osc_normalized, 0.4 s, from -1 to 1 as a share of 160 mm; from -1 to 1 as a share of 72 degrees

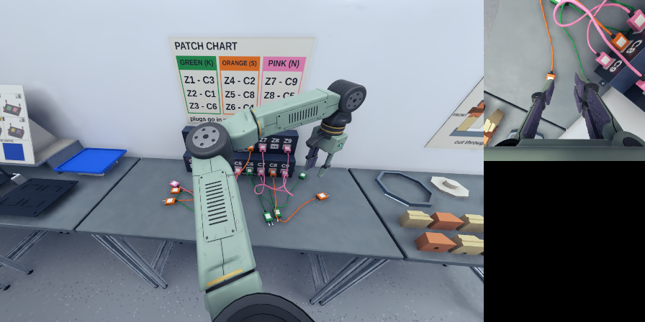R 724 -95 987, 0 1 -100, 68 73 1, 36. Base. Camera 238 25 1360, 75 23 -62, 30 -95 0

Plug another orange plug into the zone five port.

[-0.048, -0.261, -0.337, 0.005, 0.003, -0.110, 0.40, 0.000, 0.000, 0.000]
